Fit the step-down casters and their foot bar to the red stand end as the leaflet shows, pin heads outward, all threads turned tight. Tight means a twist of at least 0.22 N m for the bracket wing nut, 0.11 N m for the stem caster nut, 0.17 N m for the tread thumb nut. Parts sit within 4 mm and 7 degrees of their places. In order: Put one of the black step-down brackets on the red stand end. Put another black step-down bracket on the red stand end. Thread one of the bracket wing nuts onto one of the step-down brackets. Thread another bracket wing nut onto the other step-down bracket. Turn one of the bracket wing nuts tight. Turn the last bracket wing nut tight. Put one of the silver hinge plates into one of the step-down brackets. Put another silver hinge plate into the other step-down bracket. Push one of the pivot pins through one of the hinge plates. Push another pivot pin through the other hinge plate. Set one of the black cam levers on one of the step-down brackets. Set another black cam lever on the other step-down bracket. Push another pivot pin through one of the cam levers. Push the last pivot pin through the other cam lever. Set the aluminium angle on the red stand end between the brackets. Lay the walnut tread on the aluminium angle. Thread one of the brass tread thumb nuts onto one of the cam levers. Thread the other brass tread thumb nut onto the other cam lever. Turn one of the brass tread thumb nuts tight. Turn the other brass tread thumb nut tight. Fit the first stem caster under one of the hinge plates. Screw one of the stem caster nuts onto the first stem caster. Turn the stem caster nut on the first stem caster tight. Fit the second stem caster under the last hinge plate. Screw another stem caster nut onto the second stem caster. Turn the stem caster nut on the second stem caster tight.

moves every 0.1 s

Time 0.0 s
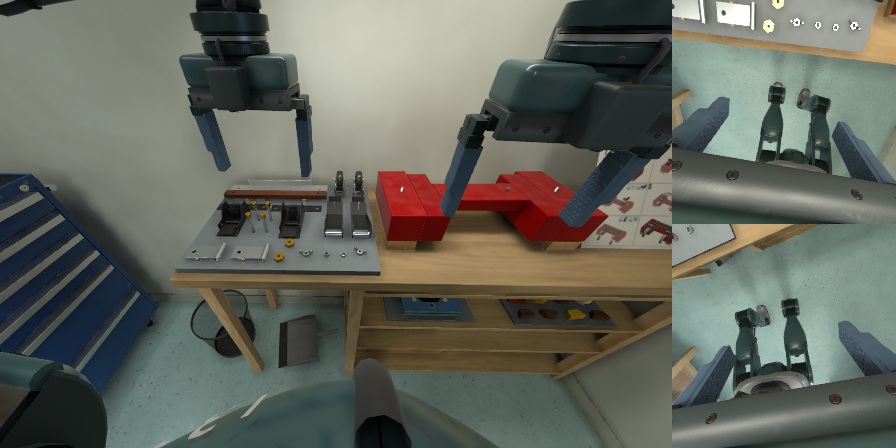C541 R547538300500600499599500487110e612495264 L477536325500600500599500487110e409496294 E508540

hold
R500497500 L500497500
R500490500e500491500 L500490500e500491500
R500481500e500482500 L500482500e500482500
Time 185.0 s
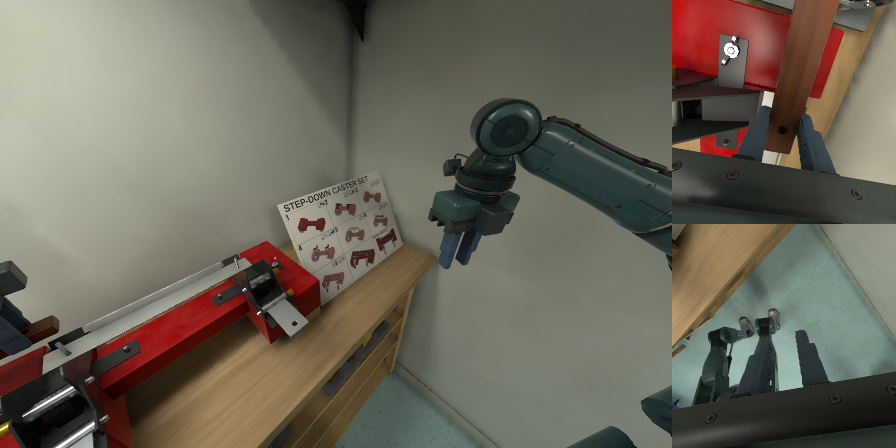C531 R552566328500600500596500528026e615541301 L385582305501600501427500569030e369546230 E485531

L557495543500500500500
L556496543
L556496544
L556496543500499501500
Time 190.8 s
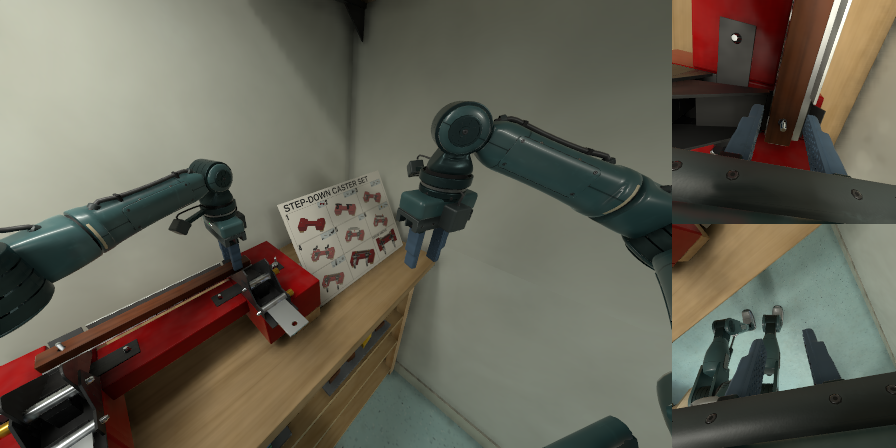C531 R536567330497600496589505546040e607538309 L438590358498600497427501569044e413543289 E485531

R436504508494465507500e454494534 L494469493500503500500
R435504509496461507500e450493531 L484471480500510500500
R434504509498460506500e443496529 L474477466500517499497
R434503509500460504500e440499525 L465484454500523498500
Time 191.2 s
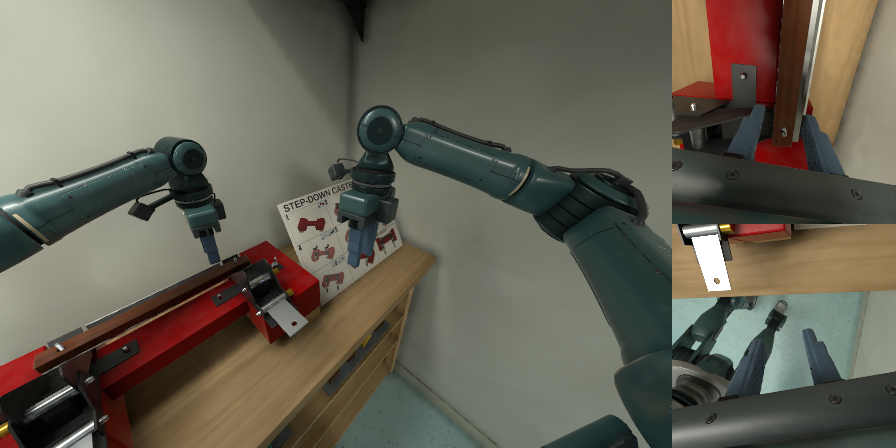C531 R509569333493599486551515585040e586535322 L431578348499600499440500580041e403538283 E485531

R435504509502459503500e436499520 L461490448500526498500
R436504510505460502500e436494513 L461494447500527499500
R437505511507461502500e437486506 L464495451500525499500
R440504512509463500500e439486500 L470496458499520499500
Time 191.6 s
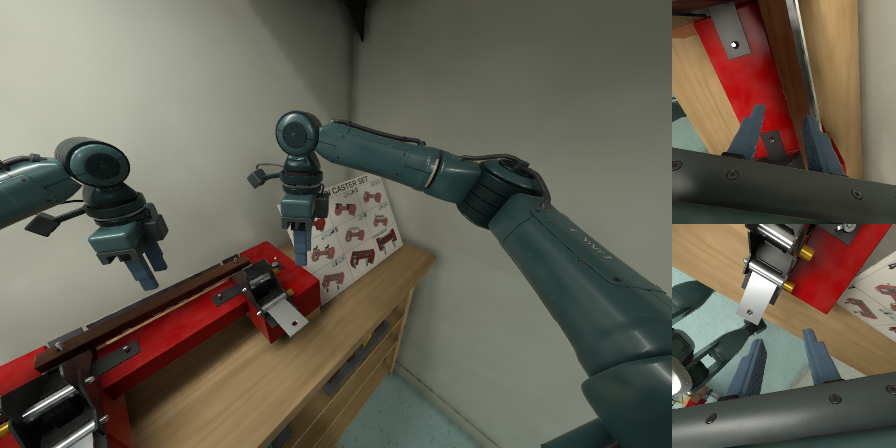C531 R483571337498599490496510599040e559533328 L416575328500600501472499596041e383538264 E485531

R444504513510467500500e442491496 L475497466499515499500
R453503510508477500500 L483497476499509500500
R463502508506486500500 L489498485499504500500
R475501506 L495498493
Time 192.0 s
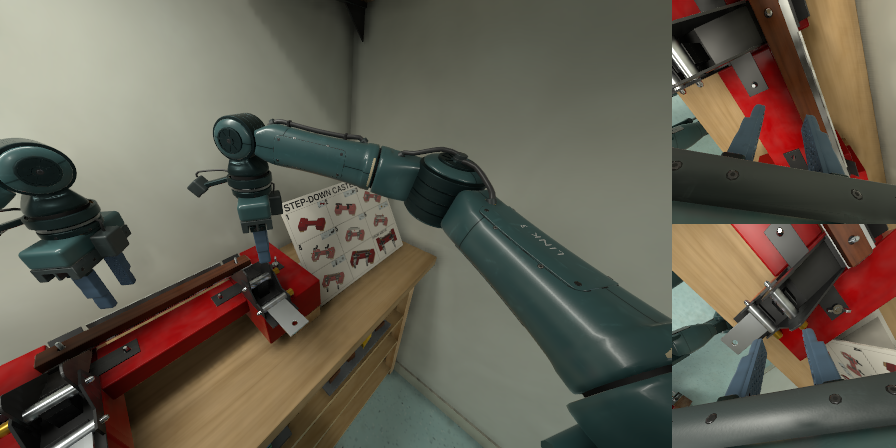C531 R465572341500600499467501594040e538530325 L409574319500600500484500599041e377539253 E485531

R483501504502498500500
R491501502
hold
R501500501500500501500
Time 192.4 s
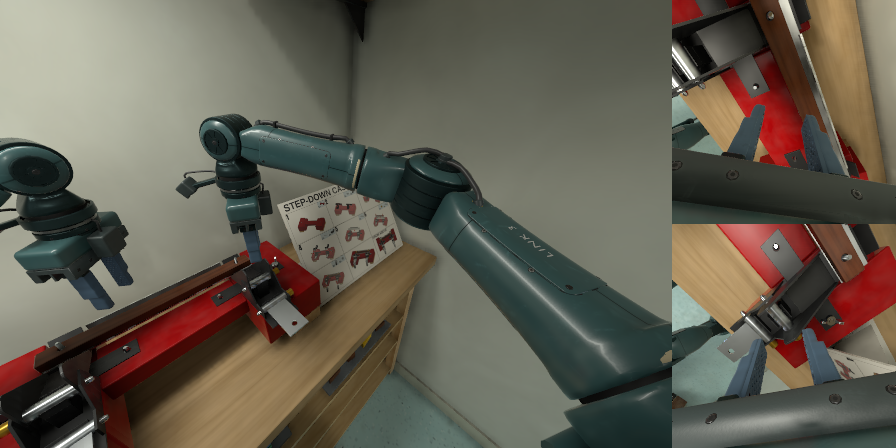C531 R461572341500600500466500594040e533530324 L409574318500600500483500599041e376539253 E485531

hold
hold
hold
B500502505
R500500500 B499504513
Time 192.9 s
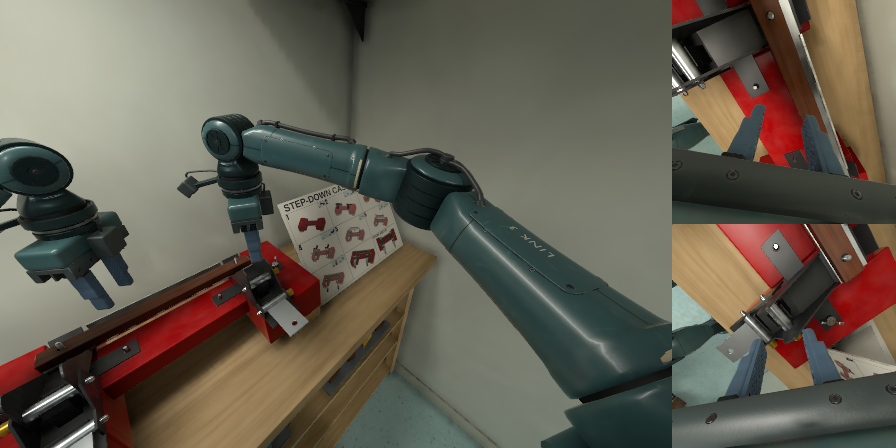C531 R461572341500600500466500594040e533530324 L409574318500600500483500599041e376539253 E485531

B498507524
B497511533
B497514542
B496517550
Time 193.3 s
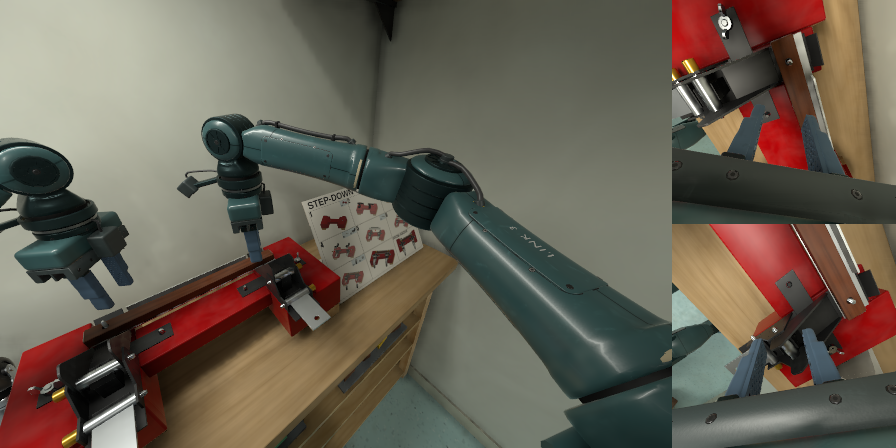C531 R461572341500600500466500594040e533530324 L409574318500600500483500599041e376539253 E485531

B495519559
B494521566
B494522572
B494524576
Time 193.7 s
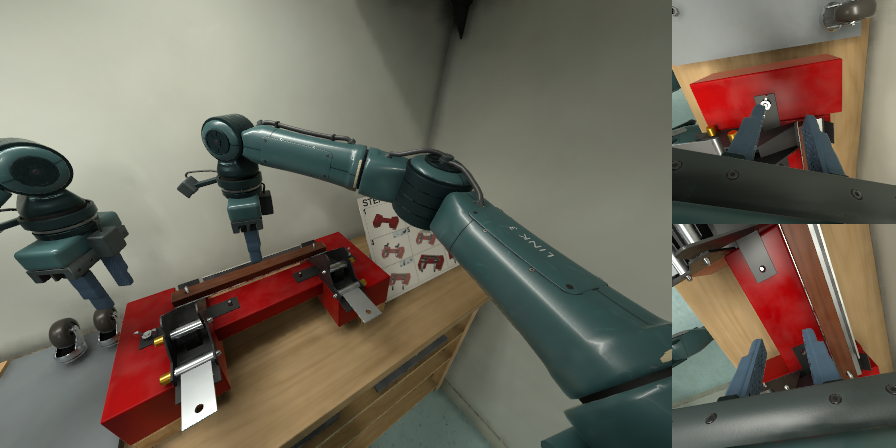C531 R461572341500600500466500594040e533530324 L409574318500600500483500599041e376539253 E485531

B493525580
B492527583
B492527584
B492527585
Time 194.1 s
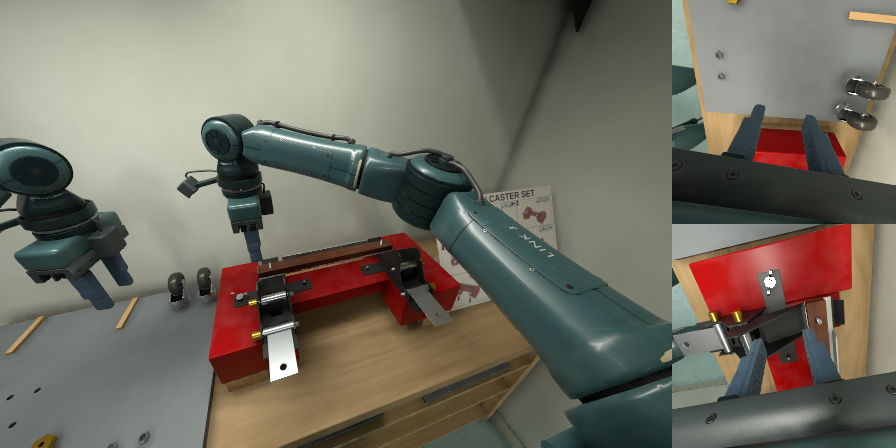C531 R461572341500600500466500594040e533530324 L409574318500600500483500599041e377539253 E485531

B493526584
B493526583
B493525579
B493524575
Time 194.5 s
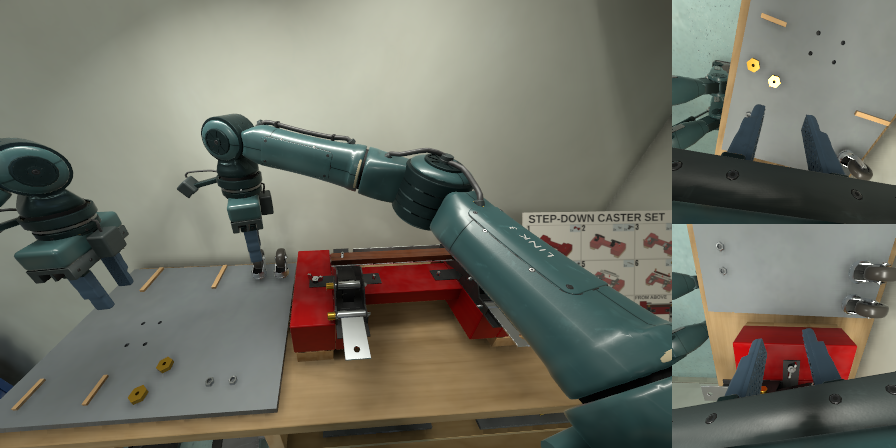C531 R461572341500600500466500594040e534530324 L409574318500600500483500599041e377539253 E485531

B494522569
B495520562
B496517555
B496515547
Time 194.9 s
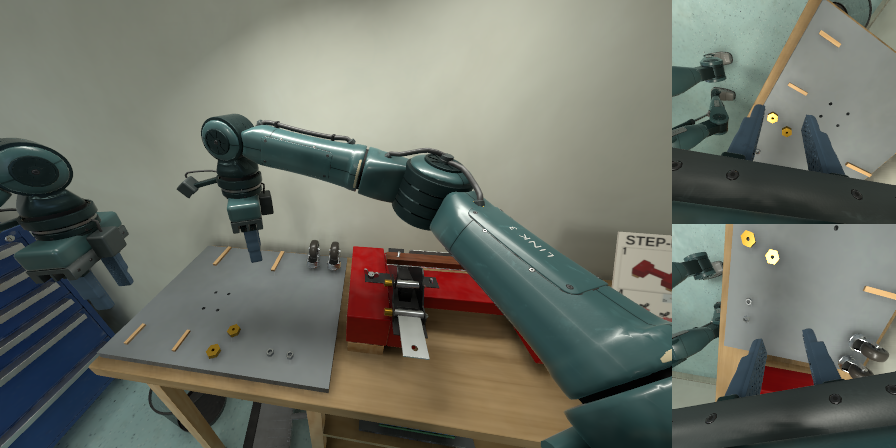C531 R461572341500600500466500594040e534530324 L409574318500600500483500599041e377539253 E485531

B497512539
B498510529
B499506520
B499503510
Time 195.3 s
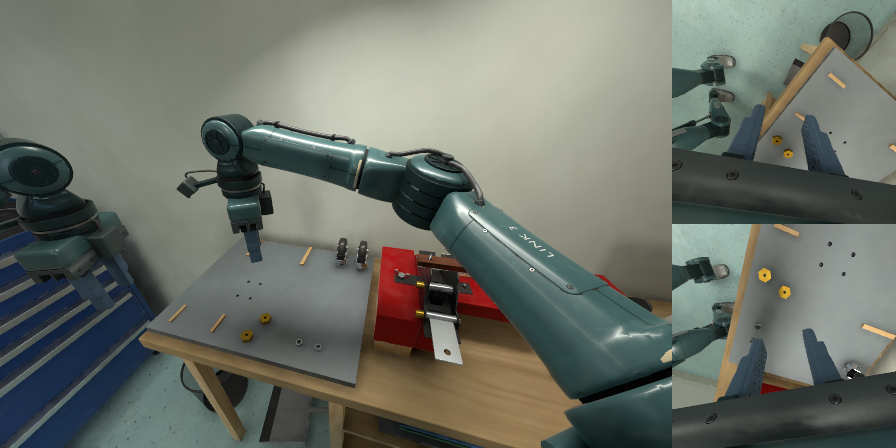C531 R461572341500600500466500594040e534530324 L409574318500600500483500599041e377539253 E485531

hold
hold
hold
hold
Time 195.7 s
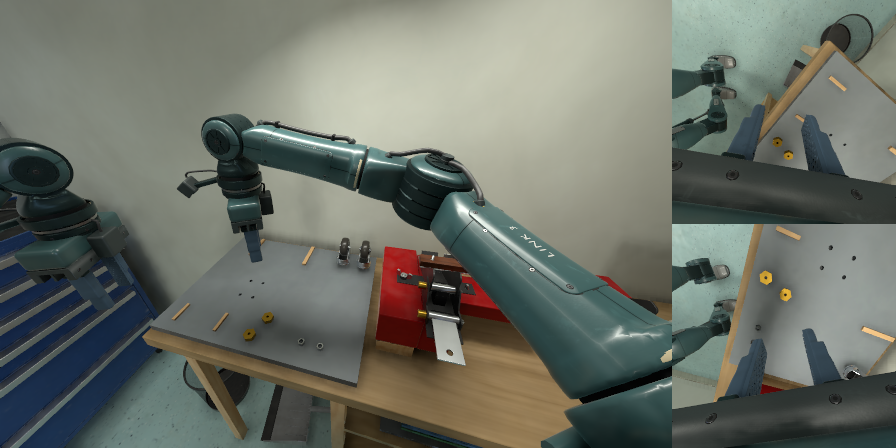C531 R461572341500600500466500594040e533530324 L409574318500600500483500599041e377539253 E485531

hold
hold
R500508500 L499507500
R499518501 L498515500
R498531501 L497524500
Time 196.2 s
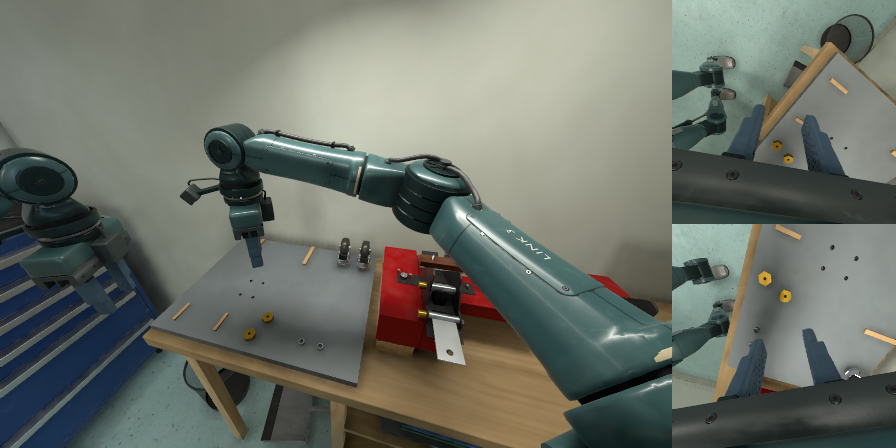C531 R461577342500600500466500594040e534532324 L408578318500600500483500599041e376540252 E485531

R497540501 L497528500
R497550501 L497529500
R496556501e499525501 L497525499500499500500
R496556501500499500500 L497519500
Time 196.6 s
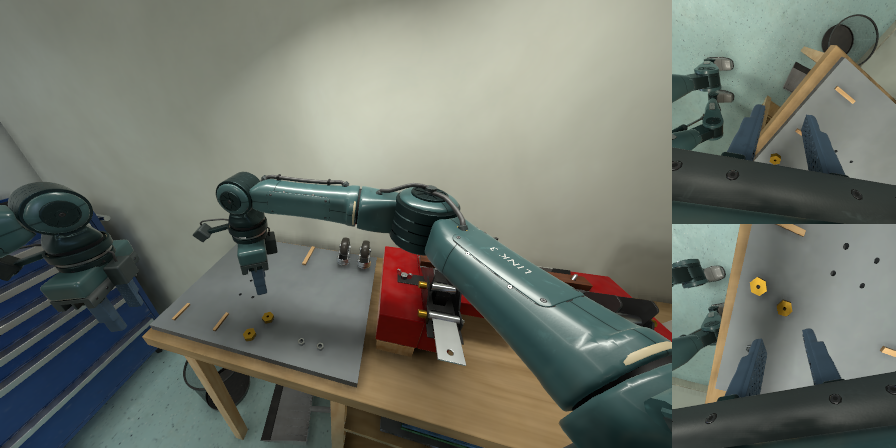C531 R460598342500600500466500594040e533542325 L407589318500600500483500598041e375545251 E485531

R497550502 L498512500
R498541501 L499506500
R498533501
R498522500
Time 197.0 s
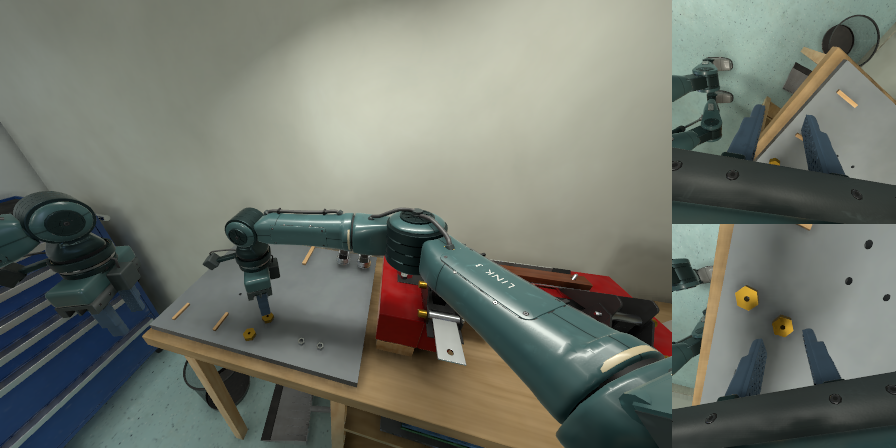C531 R459614342500600500465500594040e532551325 L407591318500600500482500598041e375546250 E485531

R499515500
hold
R500502501
hold
R500500500
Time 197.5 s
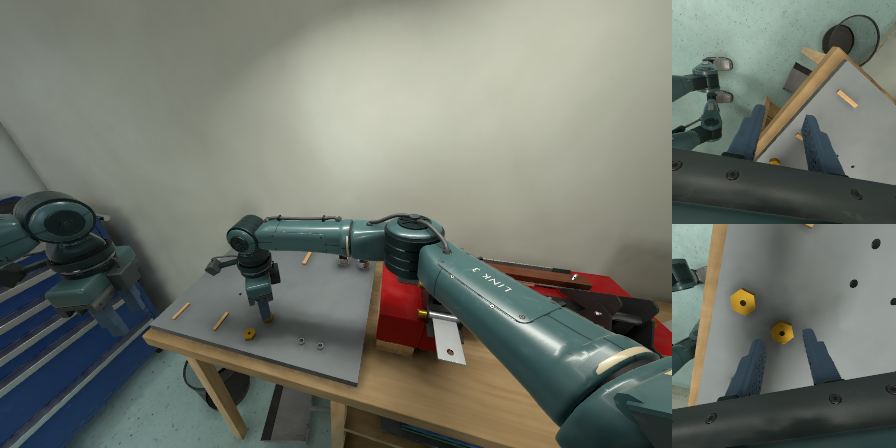C531 R459617342500600500465500594040e531553324 L407591318500600500482500598041e375546250 E485531

hold
hold
hold
R501500500
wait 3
R500506499500501500500
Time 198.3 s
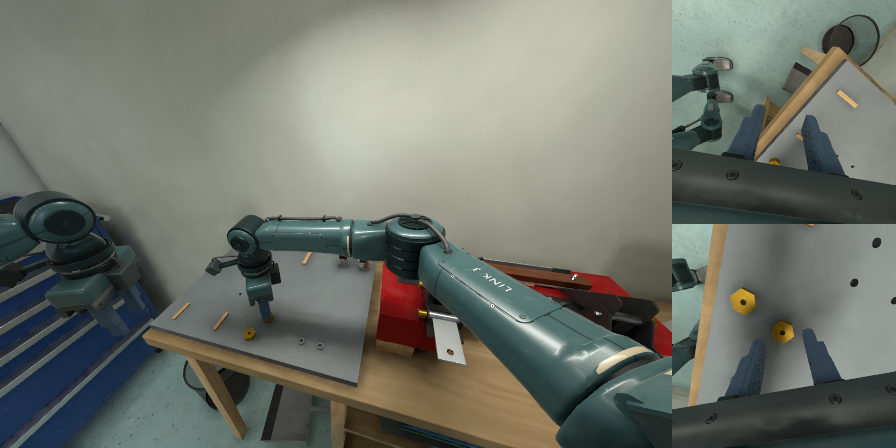C531 R459617342500600500465500594040e532553324 L407591318500600500482500598041e375546250 E485531

R501512499500503499500
R501517499500503499500
R500518500500502500500
R500516500
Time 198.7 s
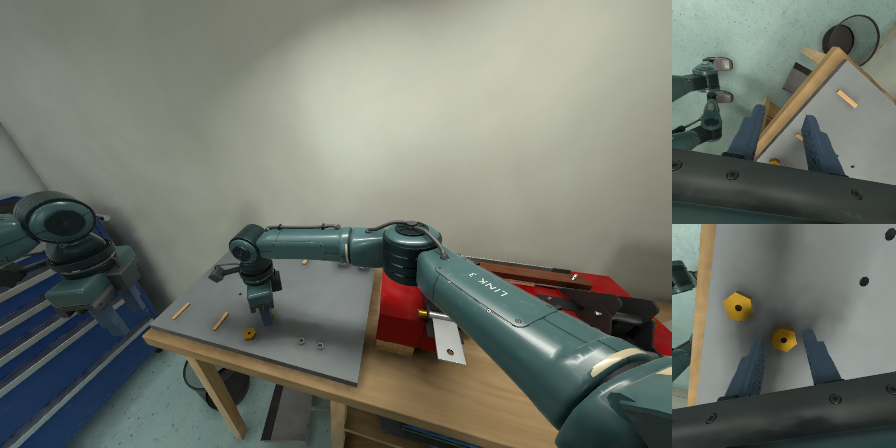C531 R459623342501600500468500595040e531556324 L407591318500600500482500598041e375546250 E485531

R501512500500500500460
R500506500
R500502500
hold
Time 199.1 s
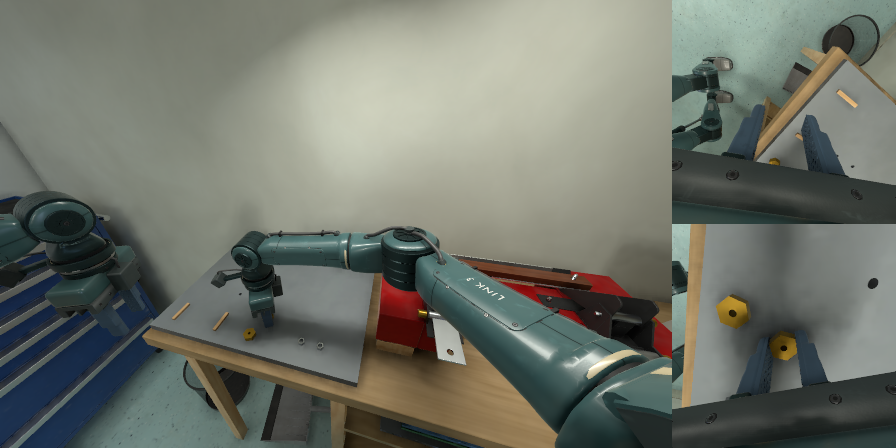C531 R459626342501600500468500595025e531558323 L407591318500600500482500598041e375546250 E485531

hold
hold
R500498500
R500490500
R501480500e503486503
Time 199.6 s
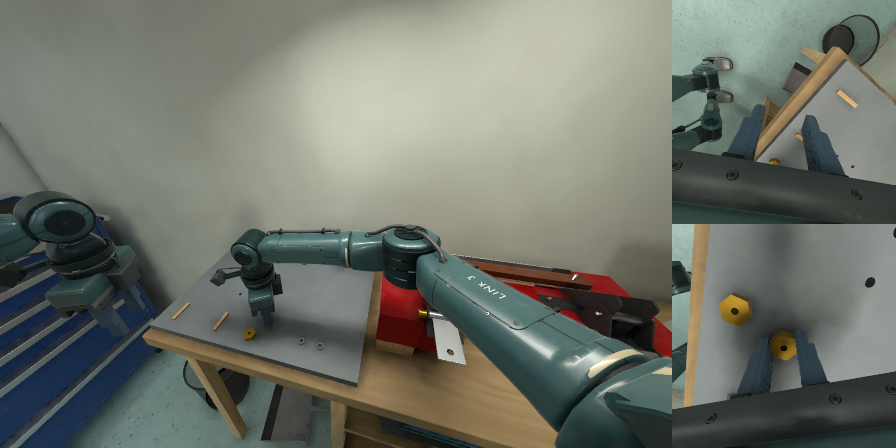C531 R459623342500600500468500595024e531557323 L407591318500600500482500598041e375546250 E485531

R509471503500497500500
R521467506500492500500
R536465511500481500500
R548464515500470500500 L502500501
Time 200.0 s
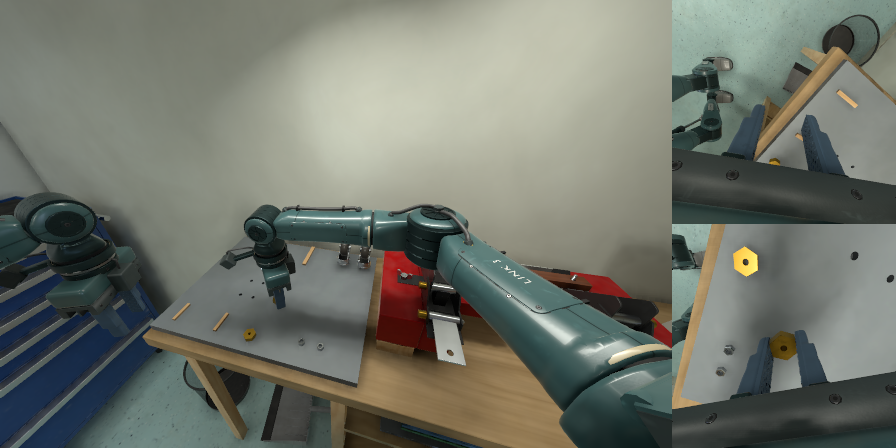C531 R470610345500600500451500587024e540550327 L407592318500600500482500598041e375546250 E485531

R556466518500462500500 L509504502
R558468519500460500500e554482503 L518509505
R560470519500459499500e553483498 L531516509
R561470519500459499500e551483494 L542521513
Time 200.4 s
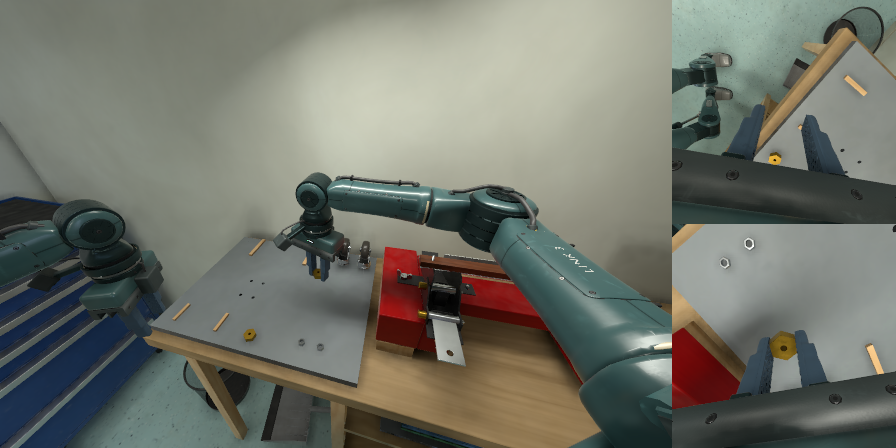C531 R494597353500600500412500547024e563543329 L416597321500600499482500598041e377548255 E485531

R560472518500459499500 L551526515e521510533
R560472519500459499500 L555528516
R557473518501461500500 L555527516501500500500
R554475517501464500500 L551526514
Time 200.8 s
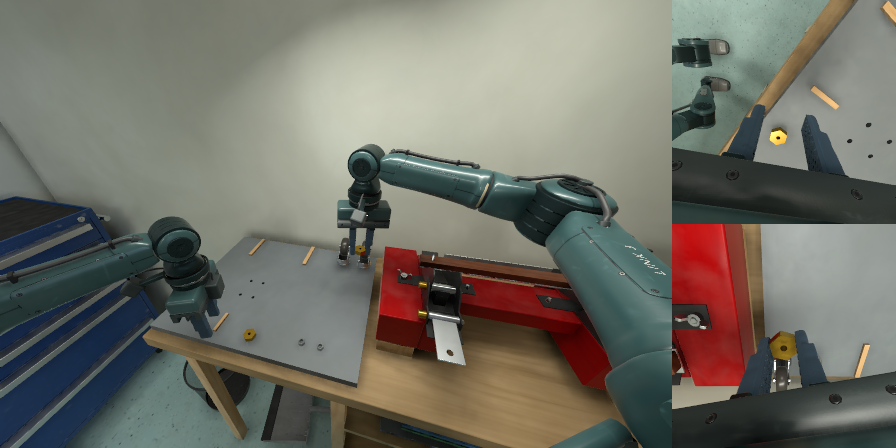C531 R518585361500600500400500492024e581538324 L438608328500600500482500598041e387553269 E485531

R545478514500473500500 L544522513
R536482511500483499500 L535518510
R525487508500491499500 L524512507e516504513
R516491506 L515508505
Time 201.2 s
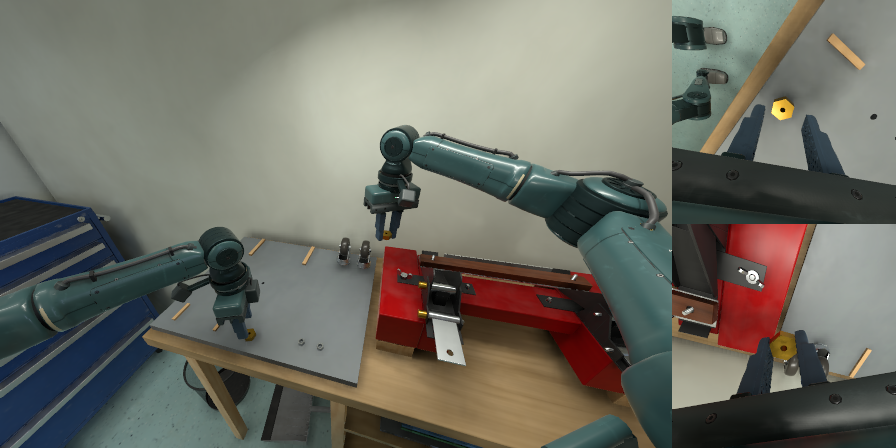C531 R532578366500600500405500470024e590536320 L452614332500600500482500598041e397557278 E485531

R508495503500499500500 L507503503
hold
L500500500
hold
hold
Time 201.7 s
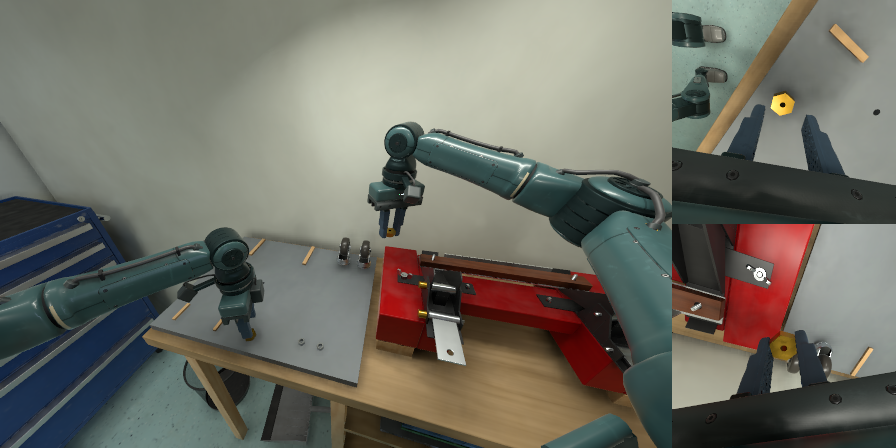C531 R533577366500600500405500470024e591536320 L453615332500600500482500598041e399557279 E485531

hold
L498509498500501499500
L497518497499501499500
L497522497
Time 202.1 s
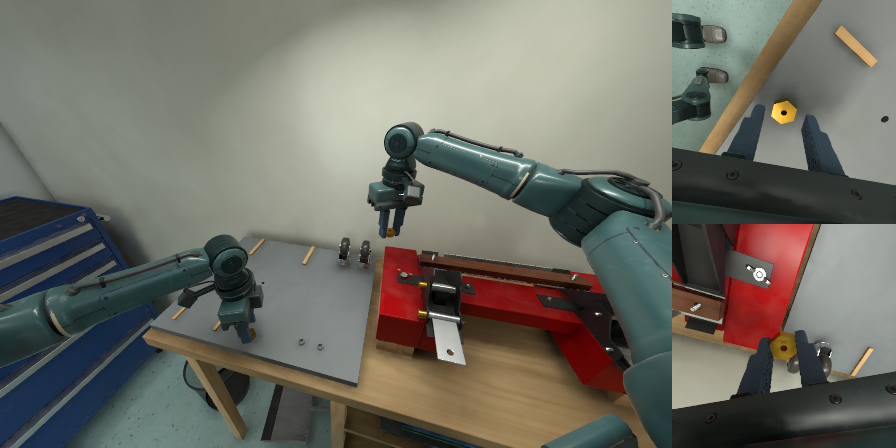C531 R533577366500600500405500470024e591536320 L452620332501600499483501599041e398559278 E485531

L499518499500500500460
L500511499
L500504500
hold
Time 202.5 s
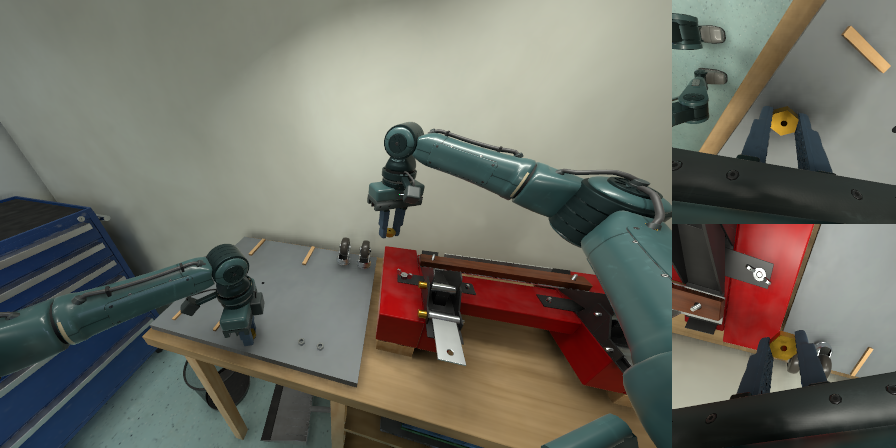C531 R533577366500600500405500470024e591536320 L452623331501600500483501599025e399561278 E485531

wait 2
L500499500
L500491500
L500480501
L501466507500498500500
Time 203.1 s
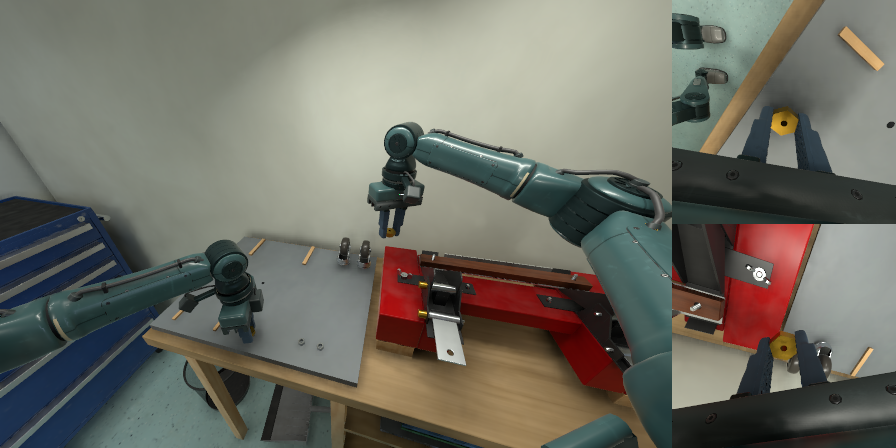C531 R533577366500600500405500470024e591536320 L452620331501600499483501599024e398560278 E485531

L502456514500494501500e506478509
L504449525500490501500e514471515
L506447534500488500500
L507449538500488500500
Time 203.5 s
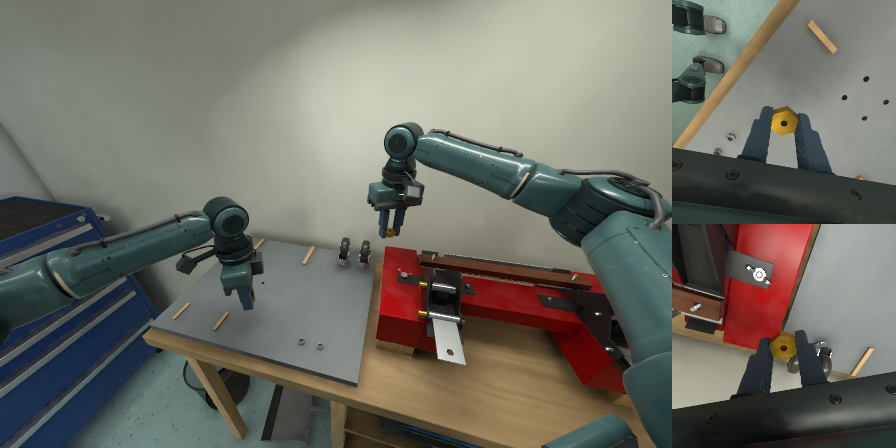C531 R533577366500600500405500470024e591536320 L453600341500600499471501596024e404549284 E485531

L506455536501489500500
L505463531501491501500
L504470525501493501500
L503479517501496500500
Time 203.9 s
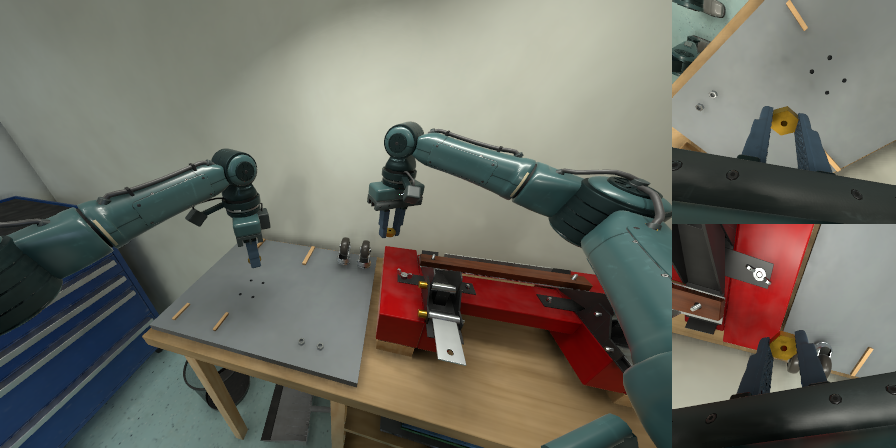C531 R533577366500600500405500470024e591536320 L456584353500600499459501591024e416541291 E485531

L501486511501498500500
L500494505
L500497502
hold
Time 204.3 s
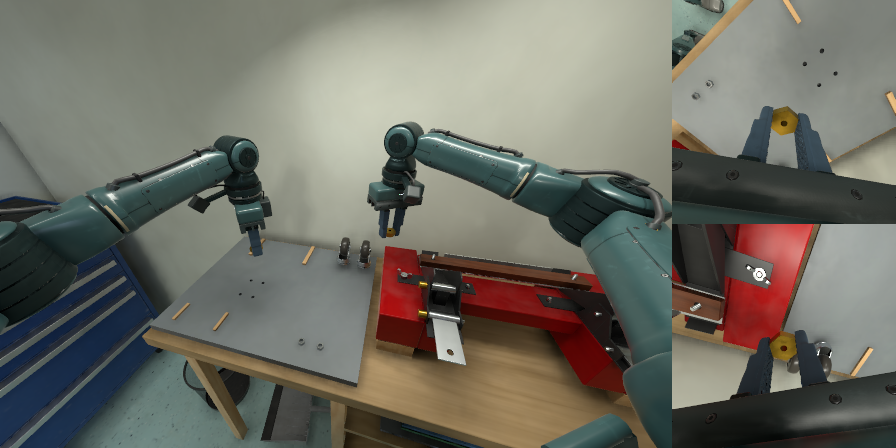C531 R533577366500600500405500470024e591536320 L456580356500600500457500590024e419538292 E485531

hold
B500499499
B500496492
B500491479
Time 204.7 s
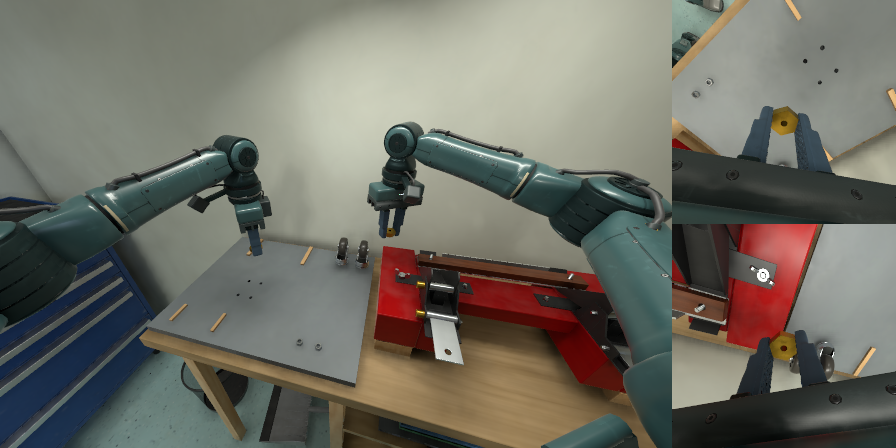C531 R533577366500600500405500470024e591536321 L456580356500600500457500590024e419538291 E485531

B500484463
B500478449
B500472438
B500469430
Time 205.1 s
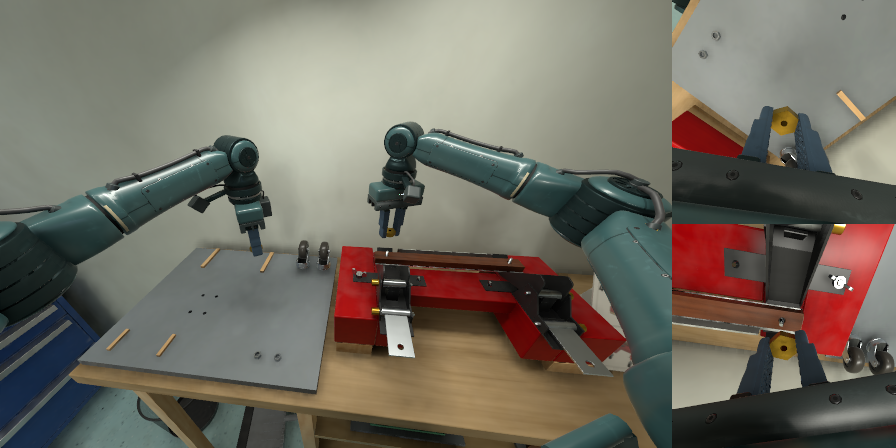C531 R533577366500600500405500470024e587536321 L456580356500600500457500590024e416538289 E485531

B499467426
B499466424
B499467427
B499471432
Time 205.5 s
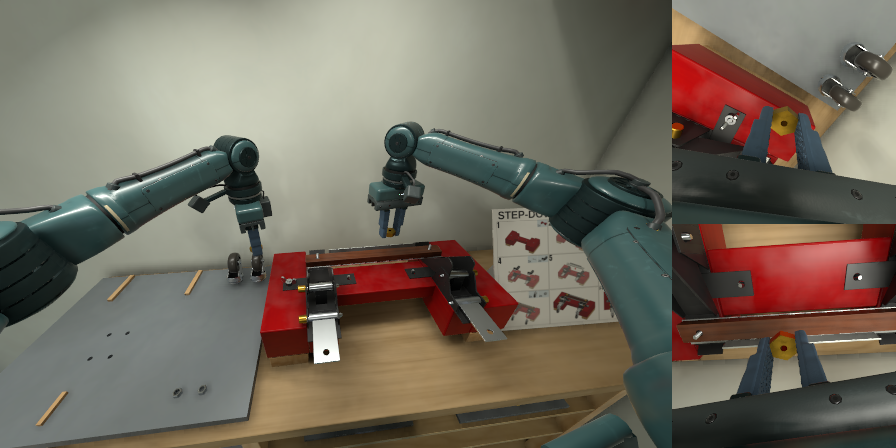C531 R533577366500600500405500470024e587536321 L456580356500600500457500590024e416538289 E485531

L499500500 B499475441
B500480453
B500486468
B500492483
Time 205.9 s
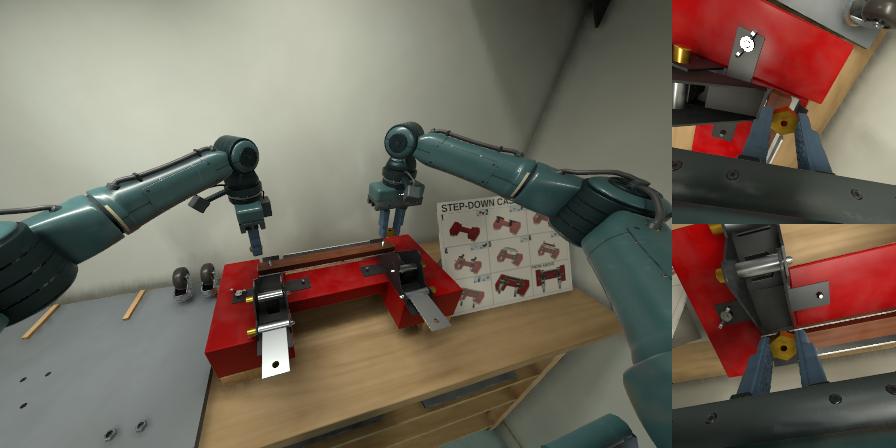C531 R533578366500600500405500470024e590536320 L456580356500600500457500590024e418538291 E485531

hold
hold
hold
hold
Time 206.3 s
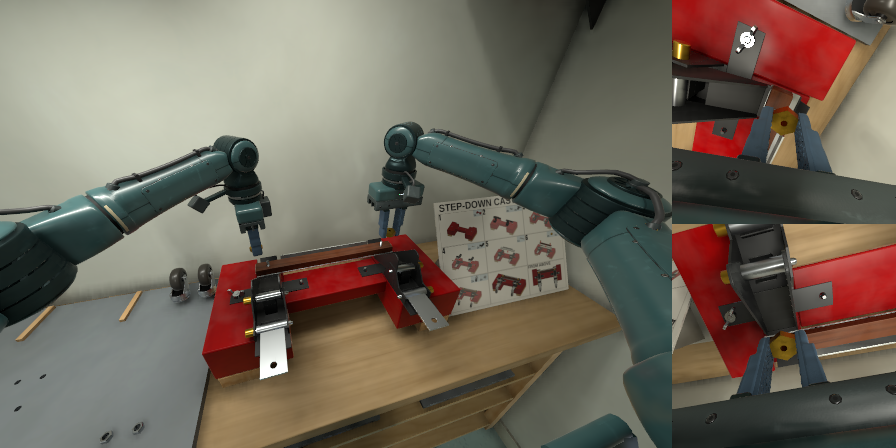C531 R533577366500600500405500470024e591536320 L456580356500600500457500590024e419538292 E485531

hold
R499503505 L502500498
R498507511 L504500497
R498511516 L505500496
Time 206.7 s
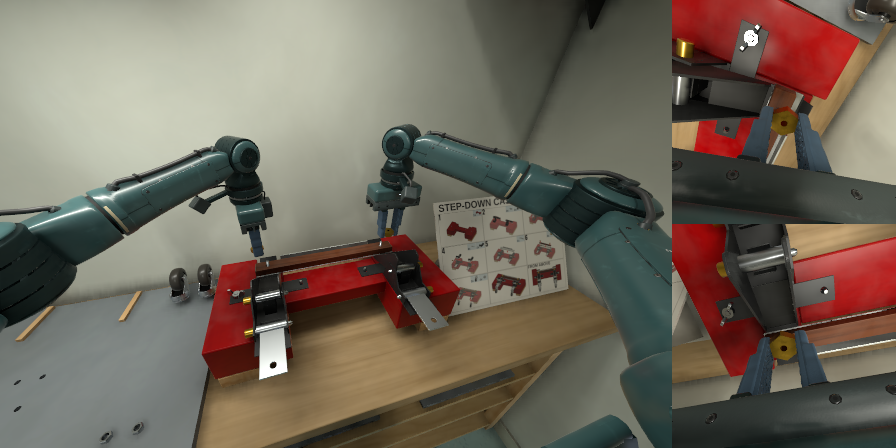C531 R533579369500600500405500470024e590537321 L457580356500600500457500590024e419539292 E485531

R498512517500501500500 L505500497500501500500
R498509514 L503500498
R499506510
R500503505
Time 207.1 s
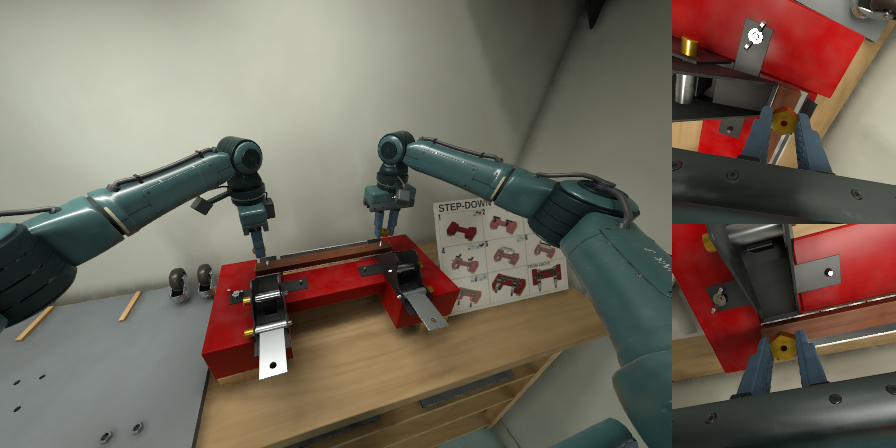C531 R532583374500600500404500471024e586538323 L458580355500600500458500591024e419539292 E485531

hold
R500500500
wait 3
R499499500
hold
hold
